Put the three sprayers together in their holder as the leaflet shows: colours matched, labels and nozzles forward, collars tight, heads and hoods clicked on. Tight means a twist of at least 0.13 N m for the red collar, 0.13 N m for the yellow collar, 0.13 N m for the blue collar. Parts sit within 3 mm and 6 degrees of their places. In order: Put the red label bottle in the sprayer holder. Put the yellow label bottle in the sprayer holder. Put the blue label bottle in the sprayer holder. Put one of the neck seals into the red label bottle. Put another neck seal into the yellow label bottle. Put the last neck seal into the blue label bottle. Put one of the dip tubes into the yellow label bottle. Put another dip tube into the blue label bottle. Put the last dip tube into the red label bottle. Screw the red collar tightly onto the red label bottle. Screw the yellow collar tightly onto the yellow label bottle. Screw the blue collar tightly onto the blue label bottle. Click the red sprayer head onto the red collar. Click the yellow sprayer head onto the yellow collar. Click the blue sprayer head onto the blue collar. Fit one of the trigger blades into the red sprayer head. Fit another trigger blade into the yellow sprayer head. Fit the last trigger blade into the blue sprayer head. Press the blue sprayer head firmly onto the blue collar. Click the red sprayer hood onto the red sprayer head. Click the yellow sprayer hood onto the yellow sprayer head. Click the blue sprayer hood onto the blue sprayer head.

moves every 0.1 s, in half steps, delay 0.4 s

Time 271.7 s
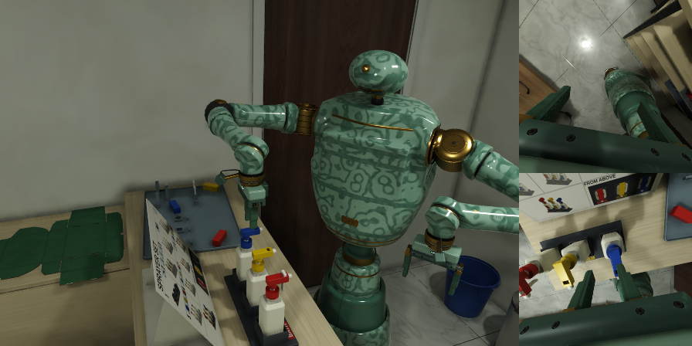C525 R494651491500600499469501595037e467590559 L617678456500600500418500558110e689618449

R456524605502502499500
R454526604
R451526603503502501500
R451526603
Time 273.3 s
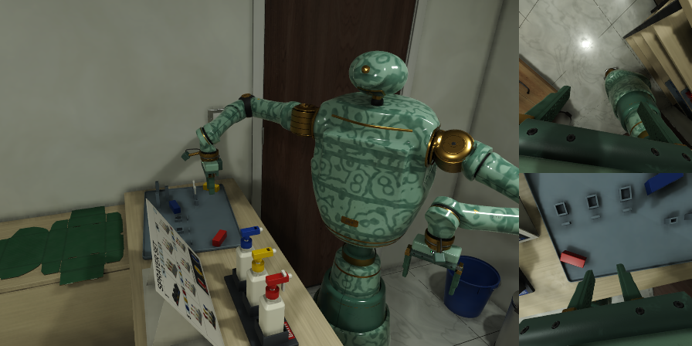C525 R453672580501600500473501596037e492605638 L617678456500600500418500558110e689619449

R458530600e519514510
R460528599503502501500e512516505
R457524598e508516502
R457522589501502502500e498516496
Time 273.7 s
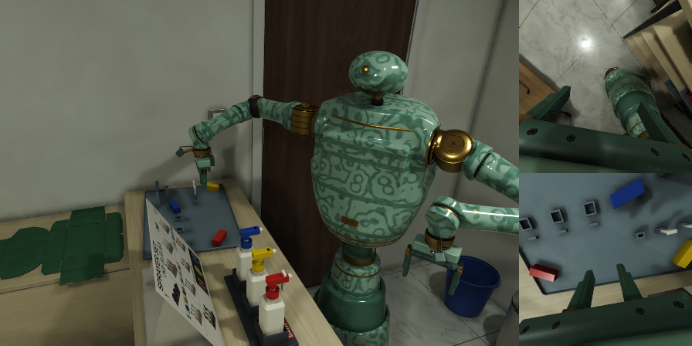C525 R444677598501600499474501596037e500608643 L617678456500600500418500558110e689619449

R460522578e492512493
R467526556e487514489
R478530535
R488528516
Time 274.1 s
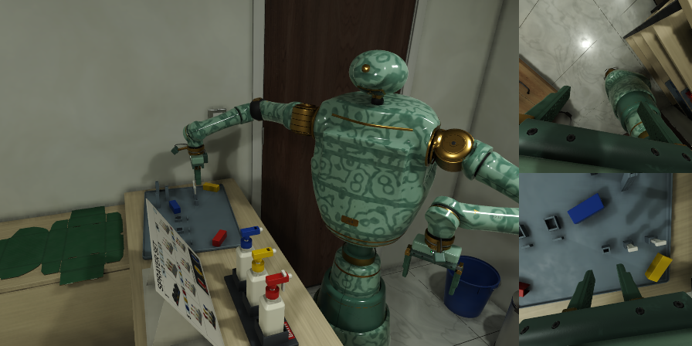C525 R436683619501600500475501597037e502611643 L617678456500600500418500558110e689619449

R497522506
R498510501
R499502498
hold
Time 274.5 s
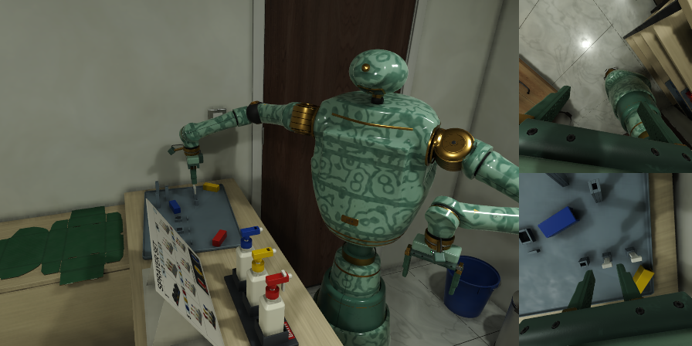C525 R431689628501600500475501597037e499614641 L617678456500600500418500558110e689619449

hold
hold
hold
hold
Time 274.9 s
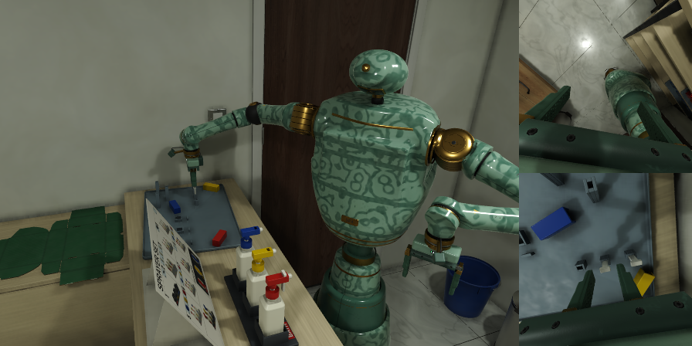C525 R431690628500600500475500597037e499614641 L617678456500600500418500558110e689619449

R502500499
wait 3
R505512502500504500500
R508524502
R505524502
R502518499
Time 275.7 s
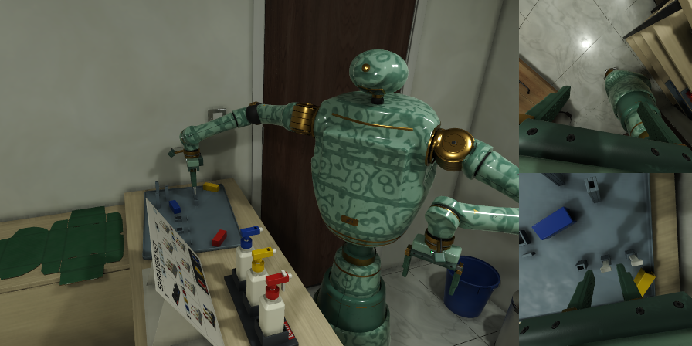C525 R431690627500600500475500597037e499614641 L617678456500600500418500558110e689619449

R500510500
R500502500500502500500
hold
R500498500500500500463
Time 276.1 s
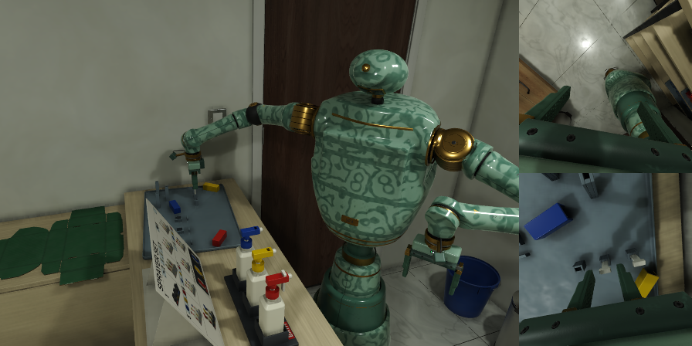C525 R432695628500600500477500597037e499615641 L617678456500600500418500558110e689619449

R500500500
hold
hold
R500498500
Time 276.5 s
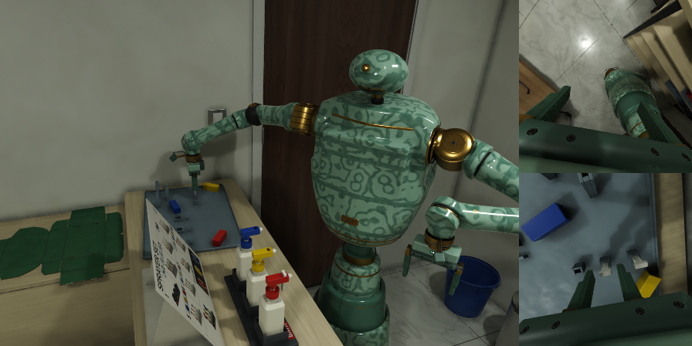C525 R432695628501600500478500597034e498615641 L617678456500600500418500558110e689619449

R500486500
R500472500
R503462501
R504460503e512492510
R501468502e510500506
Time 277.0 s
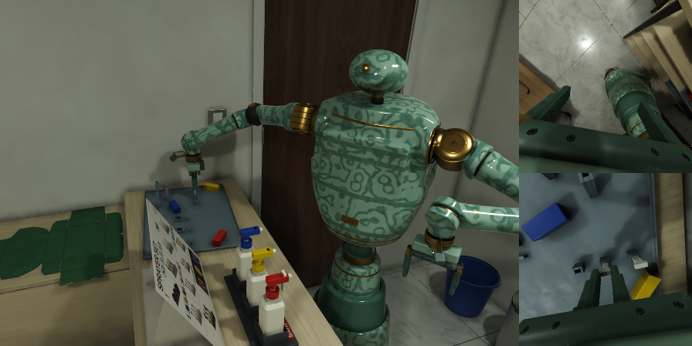C525 R432695628501600500477500597018e499615641 L617678456500600500418500558110e689619449

R500478500e504498503
hold
hold
hold
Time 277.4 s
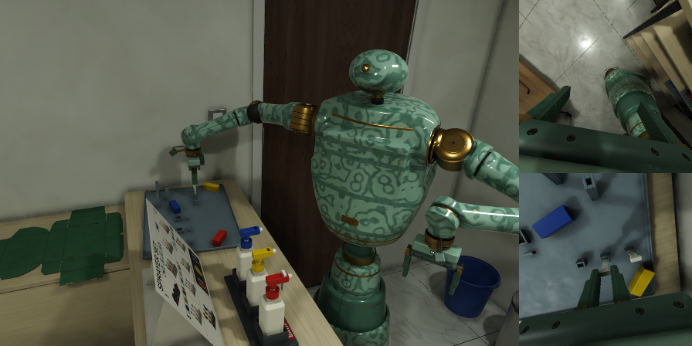C525 R432687628500600500477500597018e501613643 L617678456500600500418500558110e689619449

hold
R508492485
R515486465
R528478442
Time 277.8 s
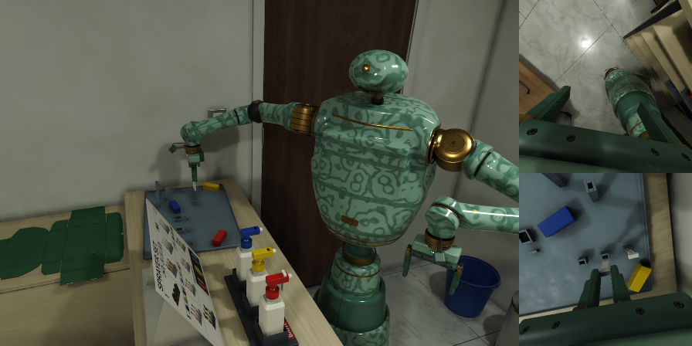C525 R432686628500600500477500597018e501613643 L617678456500600500418500558110e689619449

R538472423500498500500e508490507
R545466410e508488507
R544462404499498498500e496484500
R547460400e486480496
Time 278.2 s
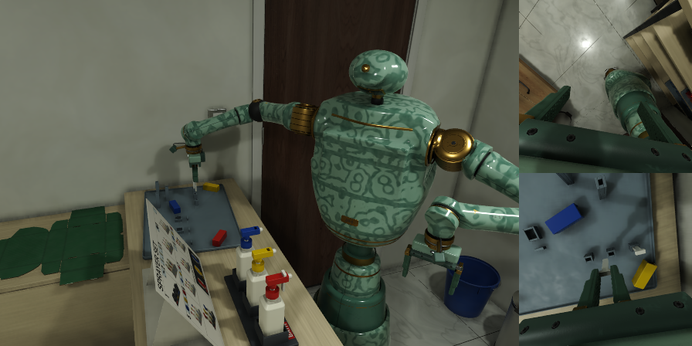C525 R435683621500600500477500597018e502611644 L617678456500600500418500558110e689619449

R547460398499498498500e479482491
R549460397e474482485 Le500500500
R550460398499498498500e469482480
R550464403499496498500e460488472
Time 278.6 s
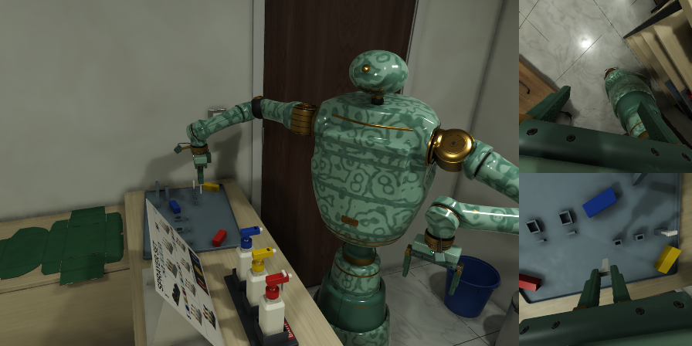C525 R444675601500600501476499597018e502608644 L617678456500600500418500558110e689619449

R547462402
R545464401
R543464398499498498500
R545462397
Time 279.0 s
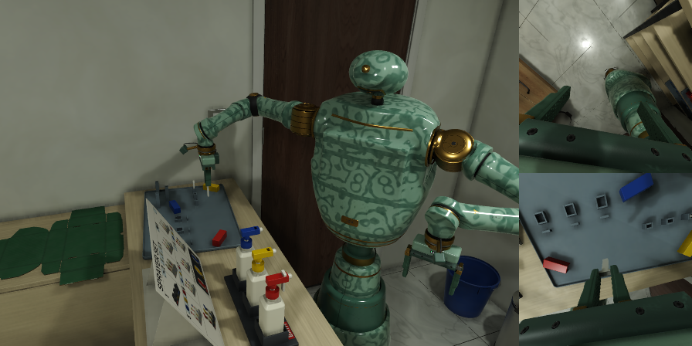C525 R455667580500600501474499597018e495604640 L617678456500600500418500558110e689619449

R548460399499498498500
R548460407
R548460407498498501500
R547464405498496501500
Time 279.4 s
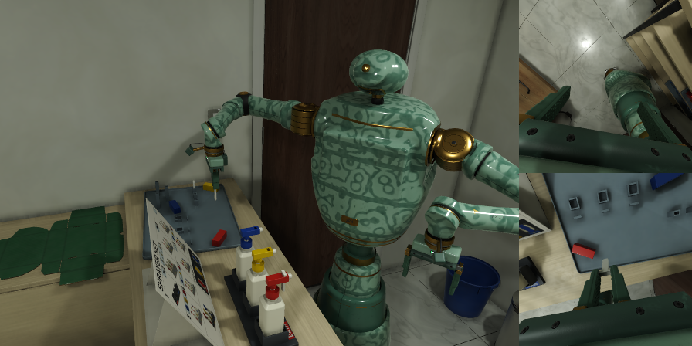C525 R464659559500600501473499596018e483601628 L617678456500600500418500558110e689619449

R548464399
R548464399499498498500e459480390
R546462403e470472389
R546464403
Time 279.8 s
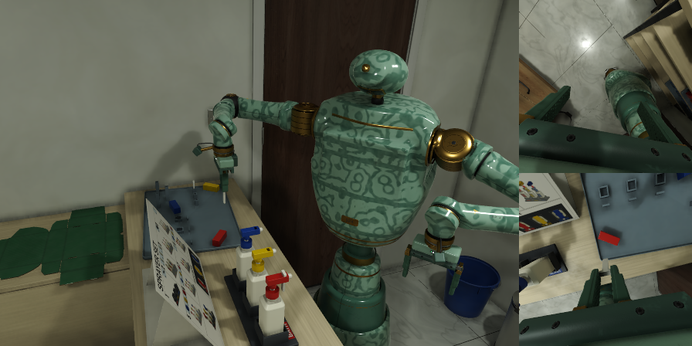C525 R475651539500600500471500596018e472600611 L617678456500600500418500558110e689619449

R547468400500498500500
R546472399498496501500
R545476401
R547480400497498499500
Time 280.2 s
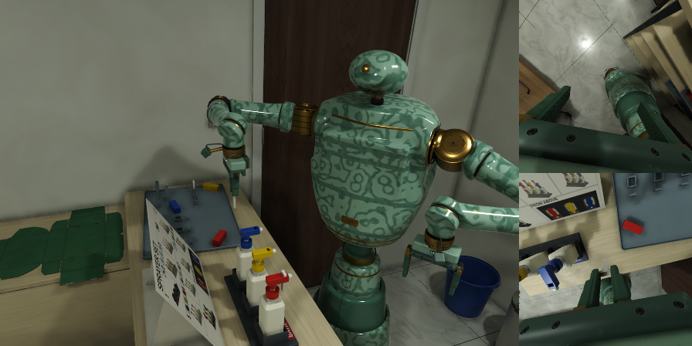C525 R484644518500600501471499596018e465595587 L617678456500600500418500558110e689619449

R547488398
R548494395497498499500
R548498395
R542500405497498499500e541506408
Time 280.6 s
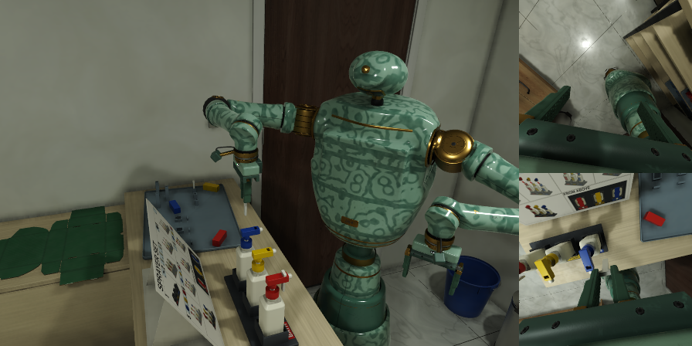C525 R494639497500600501469499595018e466589562 L617678456500600500418500558110e689619449

R535502418
R524510439498498501500
R516518462498498501500
R507522483
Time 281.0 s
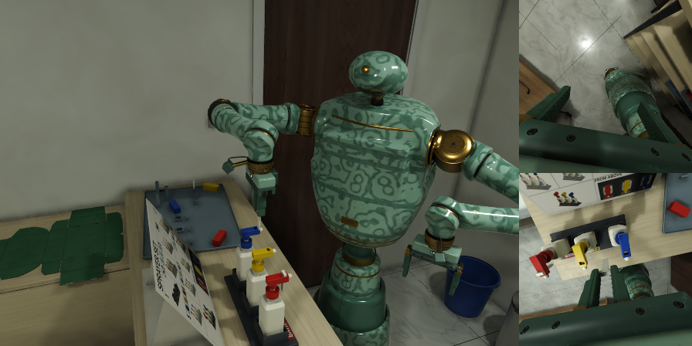C525 R504638475500600501468499595018e474587541 L617678456500600500418500558110e689619449

R500522496
R496514502
hold
hold
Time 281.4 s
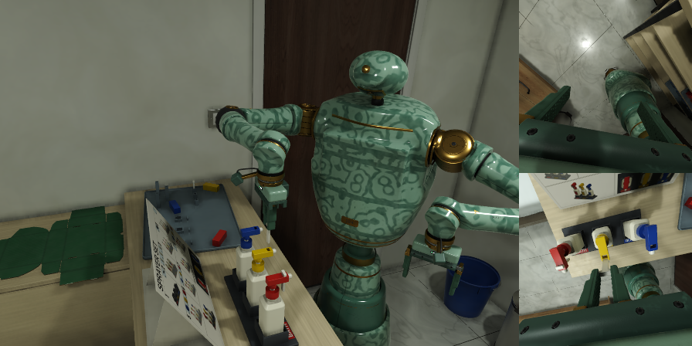C525 R509641466500600501467500594018e480589532 L617678456500600500418500558110e689619449

hold
hold
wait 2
R499500503
hold
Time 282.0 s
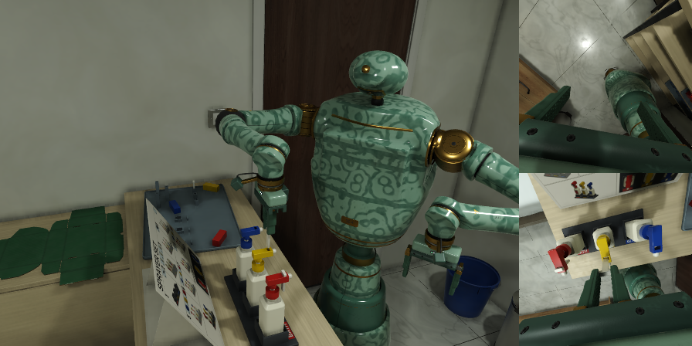C525 R508643466500600500467500594018e479591532 L617678456500600500418500558110e689619449

hold
R500498500
R500500500
R503504501
R505510502
R504512503
R501510502
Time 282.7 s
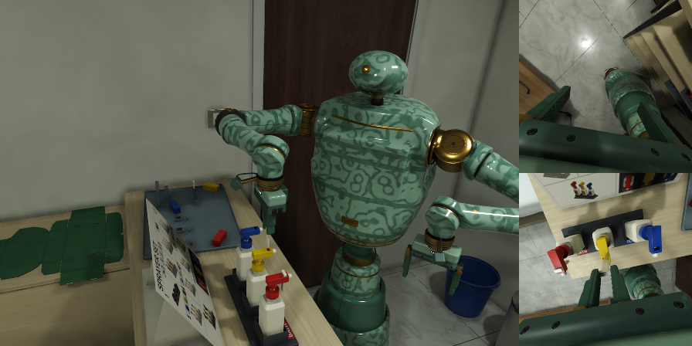C525 R508643466500600500467500594018e479591532 L617678456500600500418500558110e689619449

R501508502
R501506502
R501504502
hold
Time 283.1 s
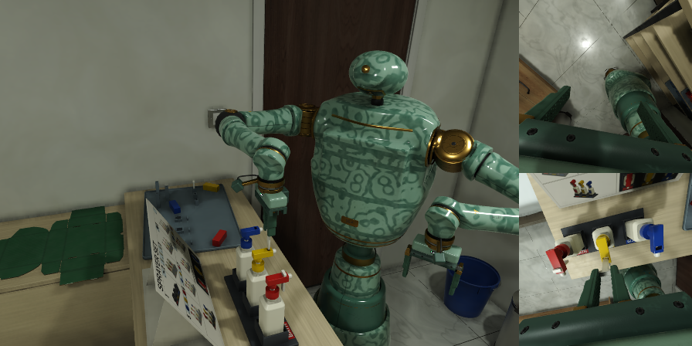C525 R509645466500600500467500594018e479592532 L617678456500600500418500558110e689619449

hold
hold
R501516502
R501534502
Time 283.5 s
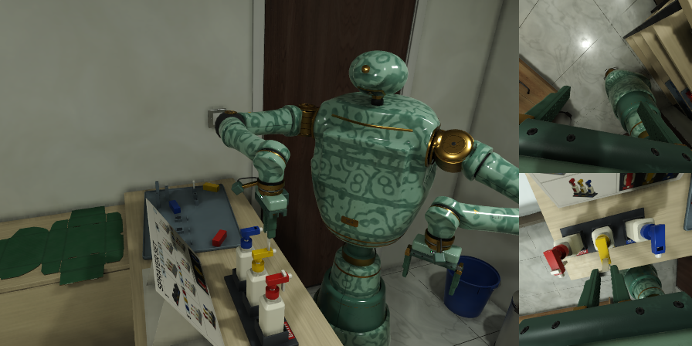C525 R509646466500600500467500594018e479592532 L617678456500600500418500558110e689619449

R501546502
R498546501
R498536501
R499524503498500501518
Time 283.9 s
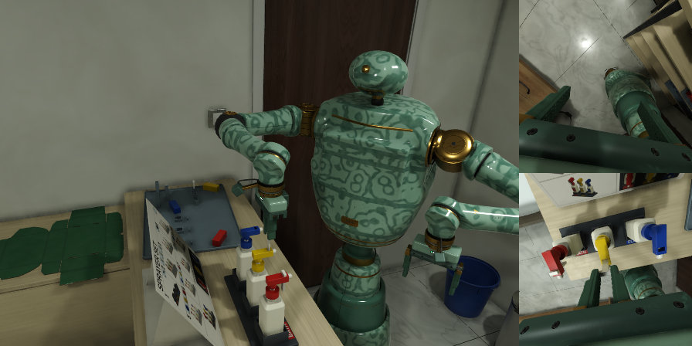C525 R509650467500600500467500594018e479595532 L617678456500600500418500558110e689619449

hold
R501502502500500500500
hold
hold
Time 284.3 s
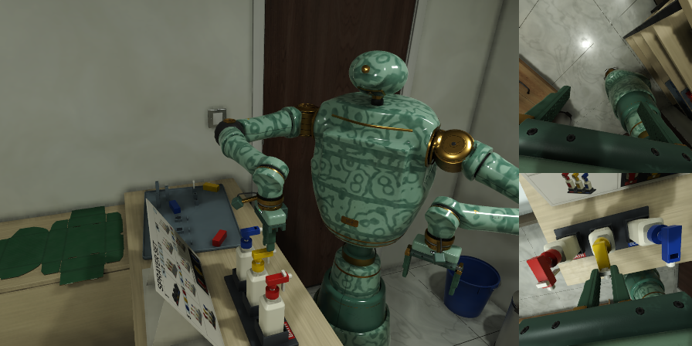C525 R509657467500600500467500594035e478599532 L617678456500600500418500558110e689619449

hold
R500480500
R496462502500500500504
R490458519e488484520
R480466540500500500497e477486537
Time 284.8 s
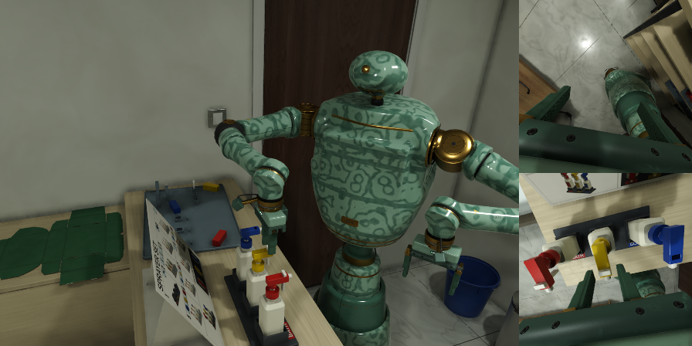C525 R509658467500600500467500594036e478600532 L617678456500600500418500558110e689619449

R471484565
R464496585
R459502597500502500500
R456506600
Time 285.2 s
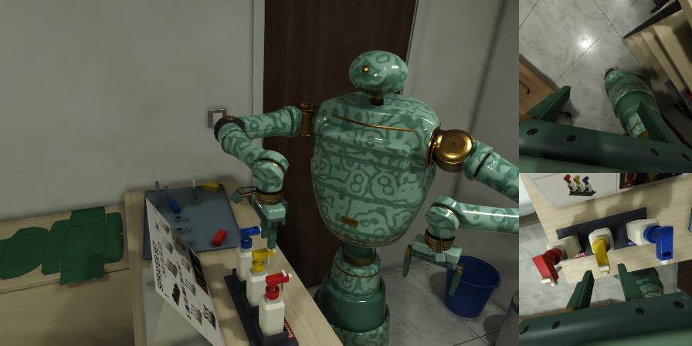C525 R507651469500600500467500594038e476596536 L617678456500600500418500558110e689619449

R455508603502502499500
R453508607
R452512605503502501500
R452516605503502501500
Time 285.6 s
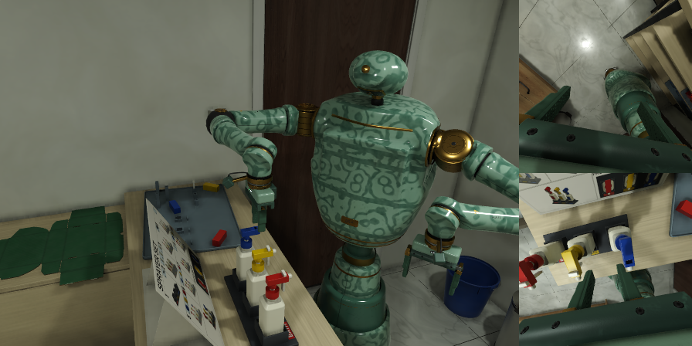C525 R499650487500600499467501595037e467596555 L617678456500600500418500558110e689619449

R454518604
R452520605502502499500
R453524602
R451526603502502499500
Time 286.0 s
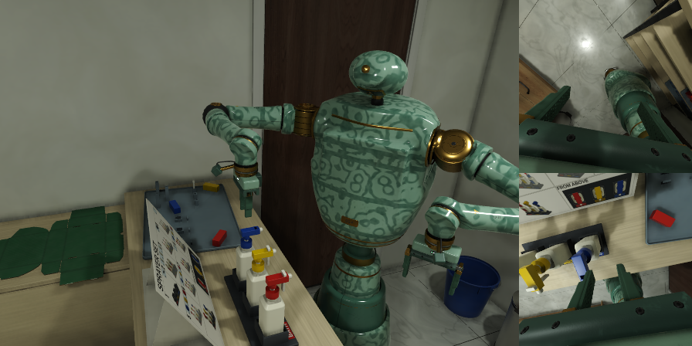C525 R489652508500600499469501595037e464598579 L617678456500600500418500558110e689619449

R452524601
R454524601503502501500
R458524600
R456524600501502502500
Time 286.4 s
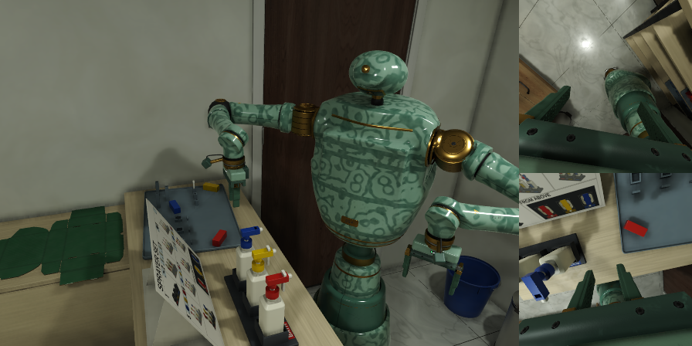C525 R478657532501600499470501595037e469601604 L617678456500600500418500558110e689619449

R453524600
R453524600500502500500
R454526601502502499500
R454526601e554502550
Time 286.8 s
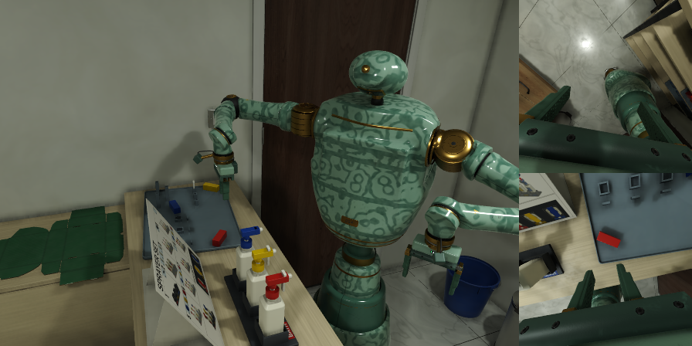C525 R470662551501600500470500596037e480601625 L617678456500600500418500558110e689619449

R456522600501502502500e553508544
R456520600e549508537
R454522601501502502500e540504528
R455524599e531510520
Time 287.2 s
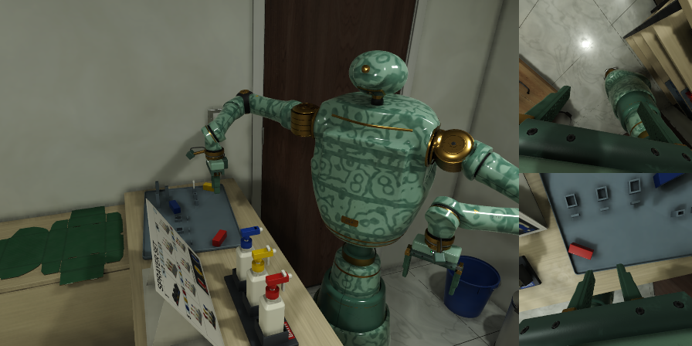C525 R460667572501600500472500596037e492600637 L617678456500600500418500558110e689619449

R455524599500502500500e524512515
R455526599e516514509
R454526597501502502500e506514503
R453528600e500518500
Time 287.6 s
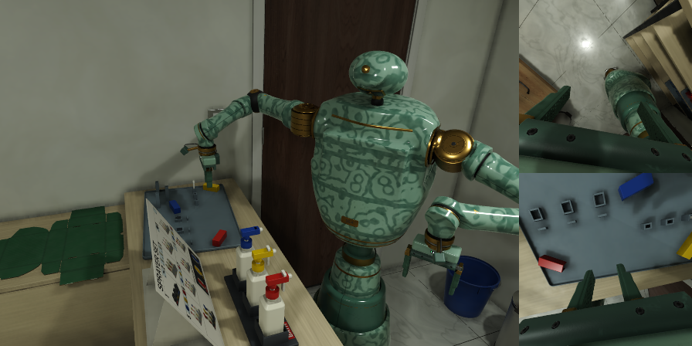C525 R450672593500600500473500596037e501602644 L617678456500600500418500558110e689619449

R454528597501502502500e496518497
R454526597501502502500e485516492
R458522591e482516487
R461520580501502502500e480518484
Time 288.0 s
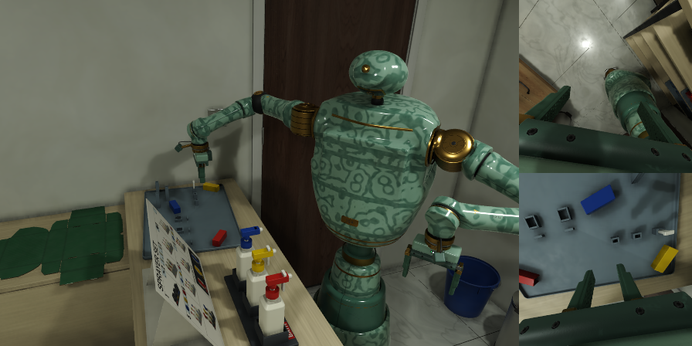C525 R441678614501600500474501597037e503605645 L617678456500600500418500558110e689619449

R472526558
R481532537
R489530517
R494520506
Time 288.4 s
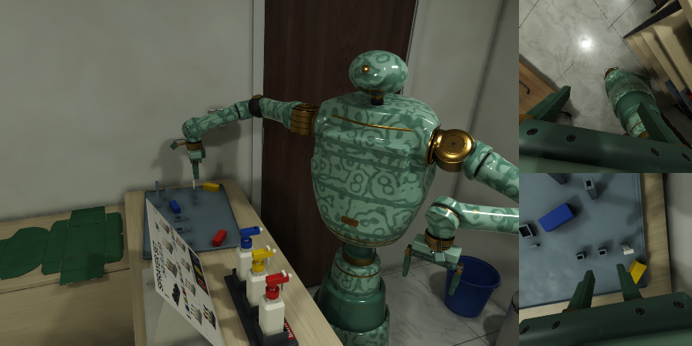C525 R432684634501600499475501597037e500609643 L617678456500600500418500558110e689619449

R497510499
hold
hold
hold
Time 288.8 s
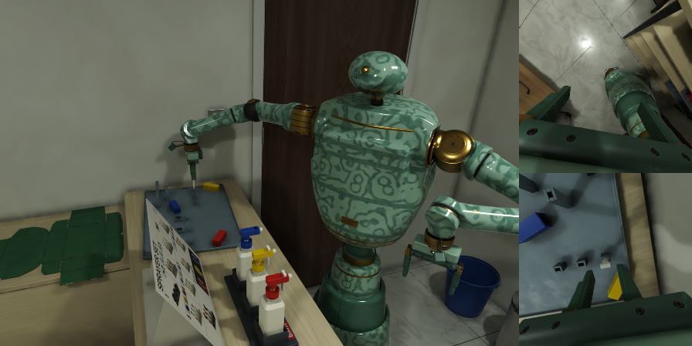C525 R428690641501600499475501597037e496611640 L617678456500600500418500558110e689619449

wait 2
R502500499
hold
R502500499
hold
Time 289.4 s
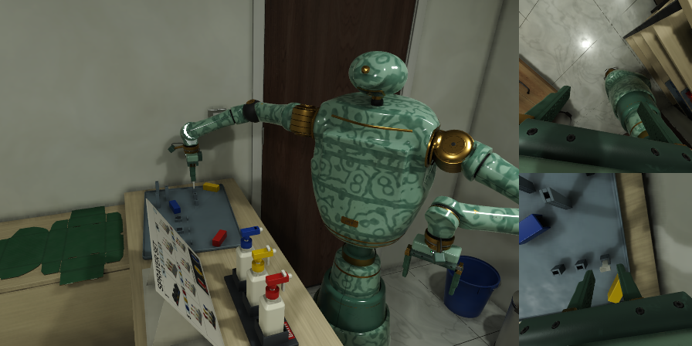C525 R428691641500600500475500597037e496611640 L617678456500600500418500558110e689619449

hold
R500510500
R502520499
R500522500
R500514500
R500508500
hold
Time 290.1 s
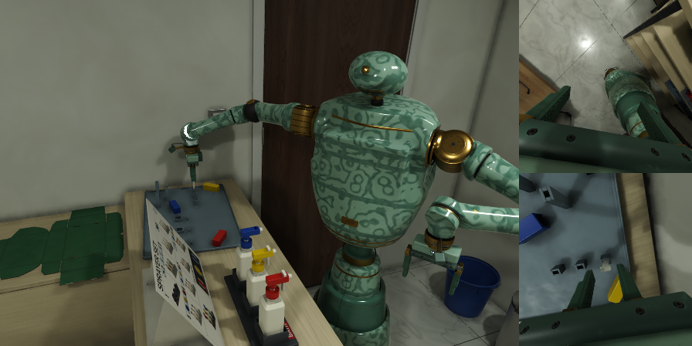C525 R428692641500600500475500597037e496612640 L617678456500600500418500558110e689619449

hold
R500498500500498500463
hold
hold
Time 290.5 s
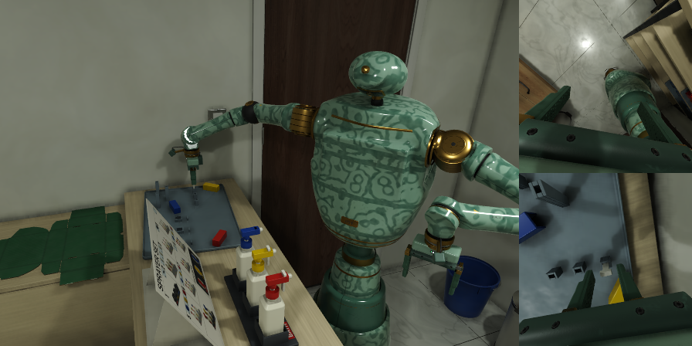C525 R428695641500600500475500597037e495613639 L617678456500600500418500558110e689619449

hold
R502498499
R502486499
R501472502
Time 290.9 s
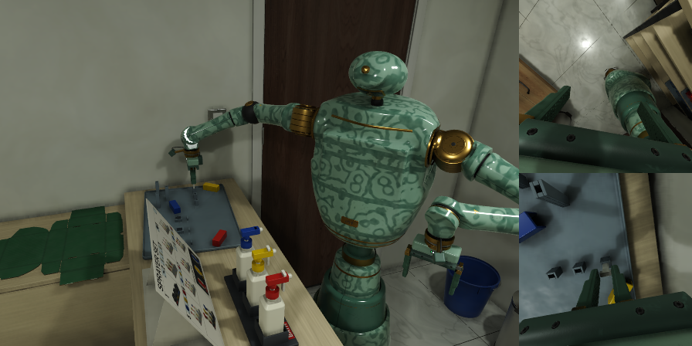C525 R428695641500600500475500597018e495612639 L617678456500600500418500558110e689619449

R503460501
R503458501
R500466500
R499478498
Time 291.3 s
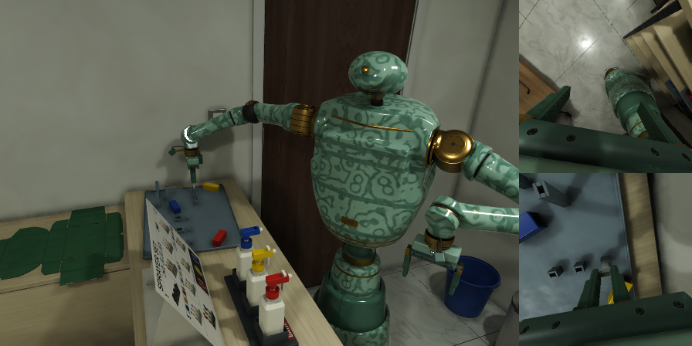C525 R428691641500600500474500597018e496611640 L617678456500600500418500558110e689619449

hold
R500498500
hold
hold
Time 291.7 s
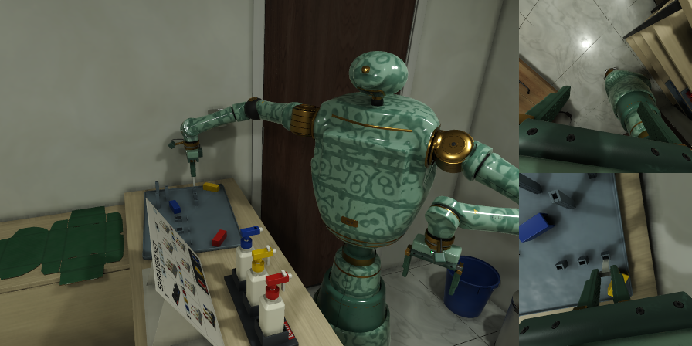C525 R428685641500600500475500597018e498609641 L617678456500600500418500558110e689619449

R508494485e507502505
R516488466e520498512
R528480442e523488517
R541474424e526486518
R547470409499498498500
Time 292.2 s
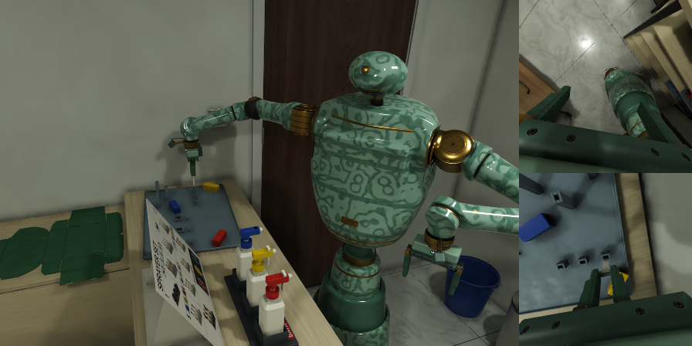C525 R429685641500600500475500597018e498609642 L617678456500600500418500558110e689619449

R548468404499498498500
R548468399499498498500
R547468398499498498500e497484499
R546468399e490492494
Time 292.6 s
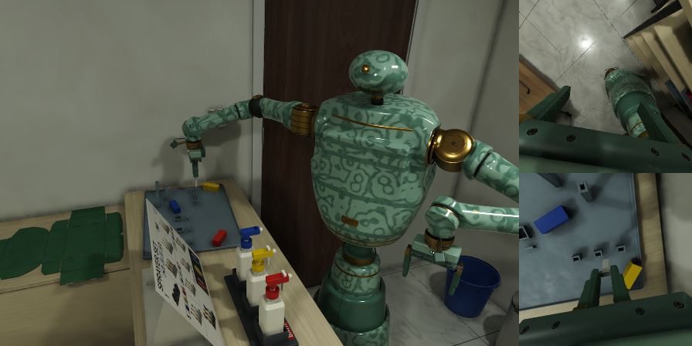C525 R435681627499600500474499597018e504606645 L617678456500600500418500558110e689619449

R546470399499498498500
R547470400
R547470402499498498500
R547470400e463494477
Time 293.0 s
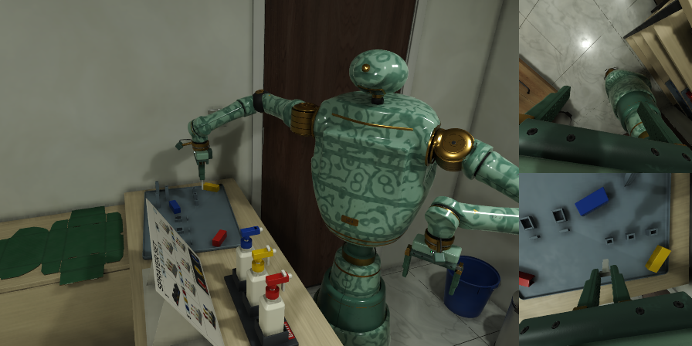C525 R445674607499600501473499596018e503602645 L617678456500600500418500558110e689619449

R547468400499498498500e457500471
R547466400499498498500
R547468402499498498500
R547466400499498498500
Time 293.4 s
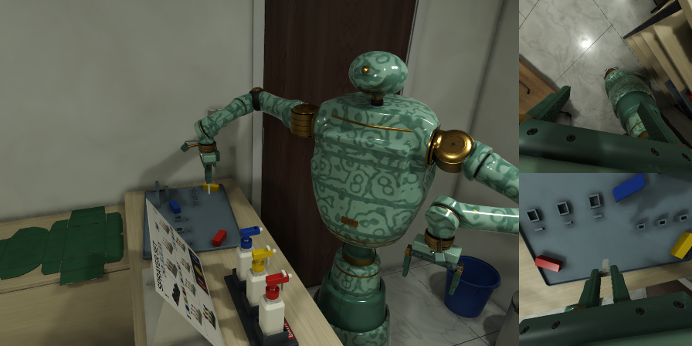C525 R455668586500600501472499596018e497599641 L617678456500600500418500558110e689619449

R547468402
R545470406499498498500
R547470405
R547470405500498500500
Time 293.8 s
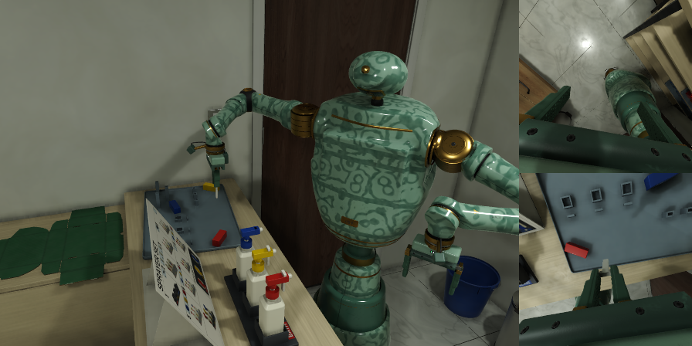C525 R465661565500600500471500596018e485599631 L617678456500600500418500558110e689619449

R549468401e444502396
R548468399498498501500
R548466399
R549468401499498498500
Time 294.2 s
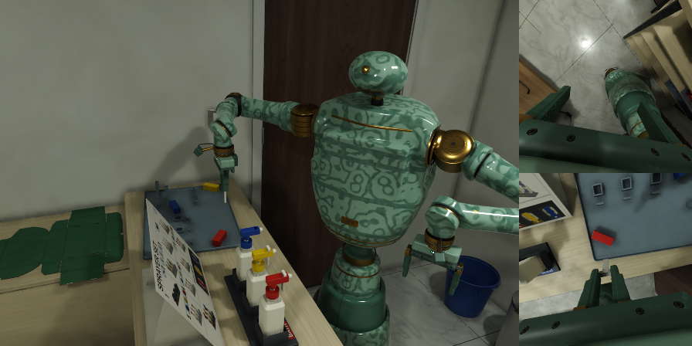C525 R474654545501600501470500595018e473601614 L617678456500600500418500558110e689619449

R547468400499498498500
R545468401
R546468403498498501500
R539470411
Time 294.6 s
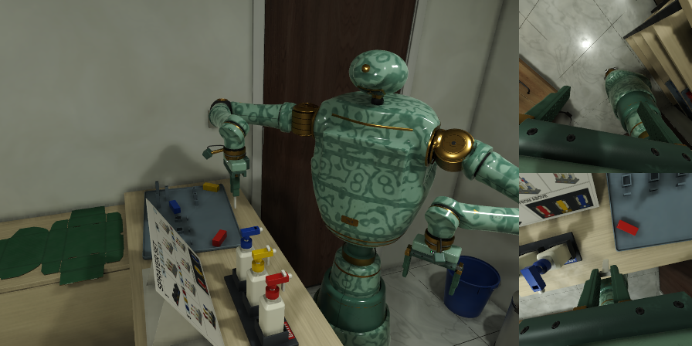C525 R485647524500600501468499595018e465599589 L617678456500600500418500558110e689619449

R532476424497498499500
R524492444
R519510463
R509520484
